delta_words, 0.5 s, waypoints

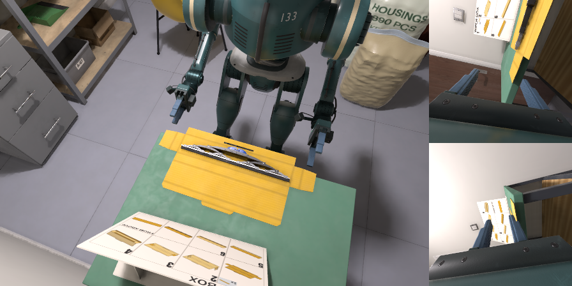R -185 832 583, -33 0 -94, 0 100 0, 36. L 307 831 407, -34 0 -94, 0 100 0, 92. Base. Camera 871, -3 87 49, 100 4 0

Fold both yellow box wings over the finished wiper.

R left 5 down 35 near 14 tipaway 0 close 18 L left 6 down 36 near 14 tipaway 0 close 10 B500500500
